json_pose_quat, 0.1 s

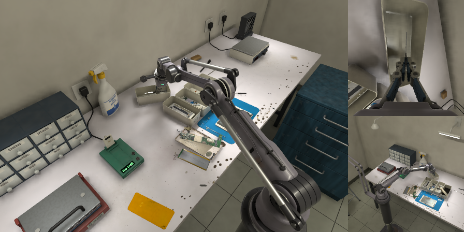R 724 -257 52, 38 -13 -91, 78 -49 40, 2. Camera 51 342 757, 48 -52 -71, -74 -68 -1
{"arm": {"position": [0.724, -0.257, 0.052], "rotation": [0.156, 0.853, 0.479, 0.137], "gripper": 0.002}}

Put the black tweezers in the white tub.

{"arm": {"position": [0.725, -0.258, 0.047], "gripper": 0.000}}
